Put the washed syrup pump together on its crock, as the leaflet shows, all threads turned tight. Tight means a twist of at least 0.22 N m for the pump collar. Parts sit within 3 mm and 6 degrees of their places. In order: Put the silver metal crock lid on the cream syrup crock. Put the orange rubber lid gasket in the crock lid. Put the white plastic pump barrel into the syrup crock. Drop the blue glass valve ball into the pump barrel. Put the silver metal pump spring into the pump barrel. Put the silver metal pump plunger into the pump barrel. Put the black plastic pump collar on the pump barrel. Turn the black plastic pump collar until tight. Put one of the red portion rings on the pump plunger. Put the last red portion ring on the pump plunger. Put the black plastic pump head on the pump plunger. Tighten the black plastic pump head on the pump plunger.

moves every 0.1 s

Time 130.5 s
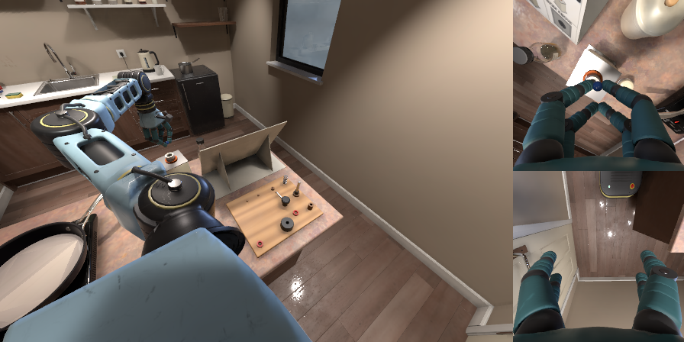C545 R623573232499600500447499585112t519434631i519566631m481566631r481434631e582505169 L407601393502600499471500404009t518512631i519486631m481494630r481506630e416547319 E558545

L479532515
L484530511
L491525507
L496519503t500496499i500508497
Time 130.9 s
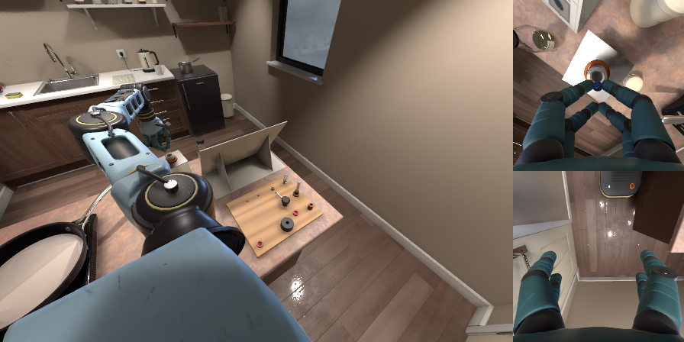C545 R624573232499600500447499585112t519434631i519566631m481566631r481434631e582505169 L400613398502600500472500404009t518512631i519486631m481494630r481506630e421551326 E558545

L499511500
hold
hold
L500500499
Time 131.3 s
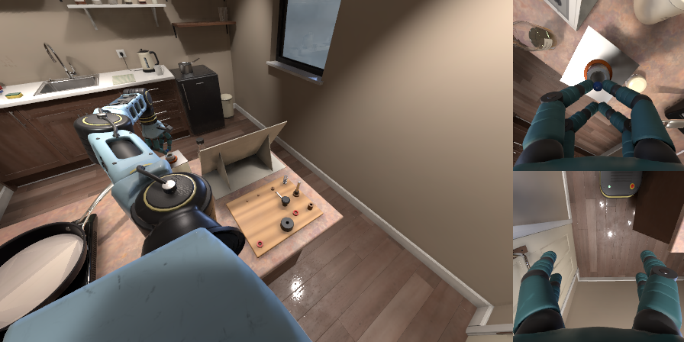C545 R623573232499600500447499585112t519434631i519566631m481566631r481434631e582505169 L400616398502600500472500404009t518512631i519486631m481494630r481506630e421552327 E558545

hold
hold
Re502494501 L501503498e501496501
L501506497
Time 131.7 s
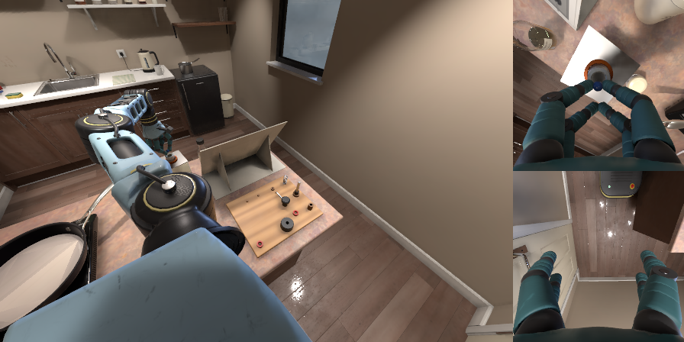C545 R623574232499600500447499585112t519434631i519566631m481566631r481434631e582506169 L400617399501600500472500404009t518512631i519486631m481494630r481506630e421553327 E558545

L501508497
L501508497
hold
hold
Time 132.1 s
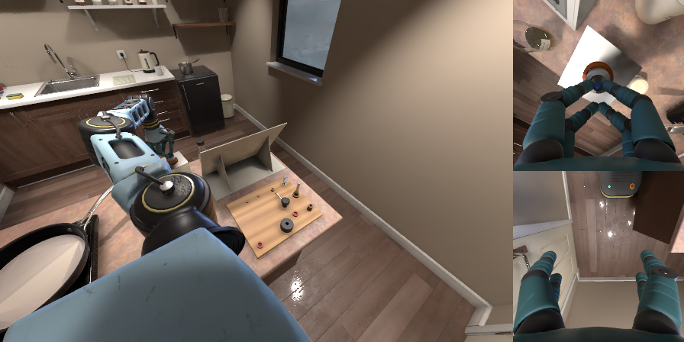C545 R623575232499600500447499585112t519434631i519566631m481566631r481434631e582506169 L400621398502600500472501404009t518512631i519486631m481494630r481506630e421554327 E558545

hold
hold
Lt500498499i500504499m500502499r500497499
Lt500501500i500501500m500501500r500501500
Lt500502500i500498500m500498500r500502500
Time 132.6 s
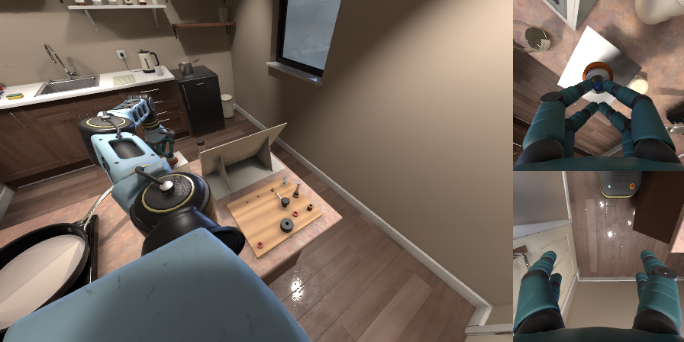C545 R623575232499600500447499585112t519434631i519566631m481566631r481434631e582506169 L400621398502600500472500404010t518512631i519486631m481493631r481507630e421554327 E558545

Lt500504500i500496500m500496500r500504500
Lt500509500i500490500m500487500r500511500
Lt500510500i500489500r500512501
Lt500510500i500489500
